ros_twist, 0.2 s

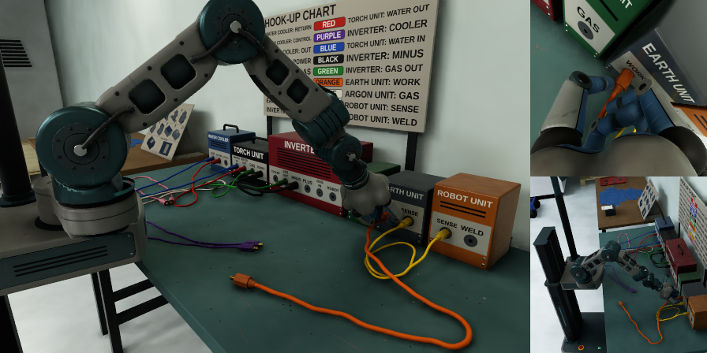R 680 -189 62, 66 13 -74, 20 -98 0, 26, tips 0 -23 158, -12 0 129, 0 22 157, 23 0 97. Base. Camera 88 -726 391, 45 85 -28, 88 -47 -2

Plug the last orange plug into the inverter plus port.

twist: {linear: {x: -0.090, y: -0.020, z: 0.084}, angular: {x: 0.00, y: 0.00, z: 0.00}}
gripper: {position: 0.026}
thumb: {thumb_x: 0.000, thumb_y: 0.000, thumb_z: 0.000}
index: {index_x: 0.000, index_y: 0.000, index_z: 0.000}
middle: {middle_x: 0.000, middle_y: 0.000, middle_z: 0.000}
ring: {ring_x: 0.000, ring_y: 0.000, ring_z: 0.000}
cmd_vel: {linear: {x: 0.000, y: 0.000}, angular: {z: 0.00}}
